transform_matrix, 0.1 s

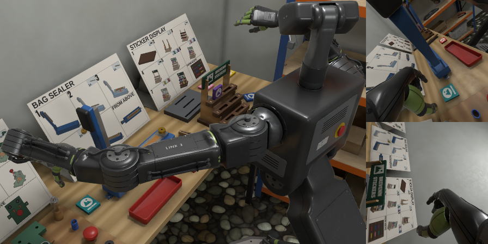R 489 -285 342, 83 -3 -56, 34 81 47, 40, tips 15 9 124, 15 85 126, 6 43 74, -10 40 66, -22 39 60. L 432 532 125, -4 -5 -100, -22 97 -4, 40, tips 15 -9 125, 15 -84 126, 6 -44 74, -10 -40 66, -22 -39 60. Base. Camera -406 836 946, 60 -53 -60, -67 -75 0
right matrix: -0.437 0.344 0.831 0.489 0.580 0.814 -0.031 -0.285 -0.687 0.469 -0.555 0.342; gripper: 0.040; thumb: 0.015 0.009 0.124; index: 0.015 0.085 0.126; middle: 0.006 0.043 0.074; ring: -0.010 0.040 0.066; little: -0.022 0.039 0.060
left matrix: -0.975 -0.220 -0.042 0.432 -0.218 0.974 -0.055 0.532 0.053 -0.044 -0.998 0.125; gripper: 0.040; thumb: 0.015 -0.009 0.125; index: 0.015 -0.084 0.126; middle: 0.006 -0.044 0.074; ring: -0.010 -0.040 0.066; little: -0.022 -0.039 0.060
base: 0.000 0.000 0.000

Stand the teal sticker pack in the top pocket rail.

right index: 0.015 0.085 0.125; little: -0.021 0.039 0.060
left matrix: -0.969 -0.196 -0.151 0.422 -0.192 0.981 -0.043 0.524 0.157 -0.012 -0.988 0.078; index: 0.015 -0.085 0.126; little: -0.021 -0.039 0.060
